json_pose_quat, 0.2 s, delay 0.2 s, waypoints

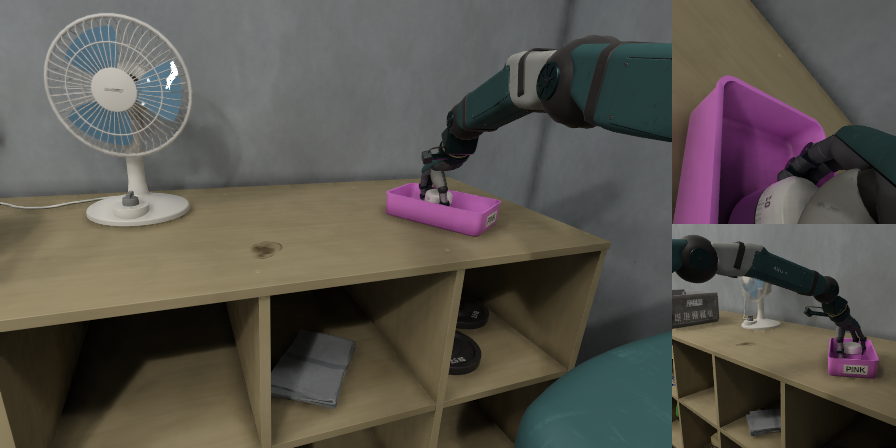R 829 -228 710, -1 -14 -99, 99 -11 0, 75, tips 15 2 125, 22 91 126, 4 92 126. Camera 14 336 993, 88 -34 -34, -35 -94 4
{"arm": {"position": [0.829, -0.228, 0.710], "rotation": [0.048, 0.743, 0.665, -0.053], "gripper": 0.075, "thumb": [0.015, 0.002, 0.125], "index": [0.022, 0.091, 0.126], "middle": [0.004, 0.092, 0.126]}}

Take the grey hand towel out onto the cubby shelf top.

{"arm": {"position": [0.825, -0.226, 0.769], "rotation": [0.047, 0.743, 0.666, -0.052], "index": [0.022, 0.092, 0.126]}}
